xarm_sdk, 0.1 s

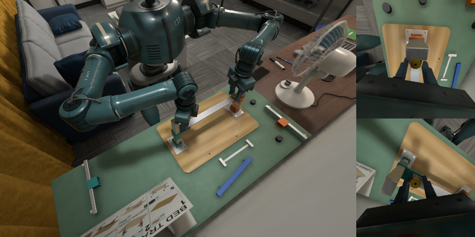R 413 -99 155, -1 1 -100, -67 74 1, 34. L 416 159 157, 0 -1 -100, 98 -19 0, 34. Base. Camera 692 -286 697, -48 27 -83, 54 84 -4
right.set_servo_cartesian([413.0, -98.8, 155.1, 179.2, 0.1, -137.5])
right.set_gripper_position(265)
left.set_servo_cartesian([415.6, 158.9, 157.3, -179.9, 0.4, 79.3])
left.set_gripper_position(265)
base.move(0.0, 0.0, 0.0)

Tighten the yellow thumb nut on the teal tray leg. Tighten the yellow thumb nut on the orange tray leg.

right.set_servo_cartesian([412.9, -98.7, 155.5, 179.8, 0.1, -127.4])
left.set_servo_cartesian([415.6, 158.9, 157.5, -179.9, 0.4, 89.7])
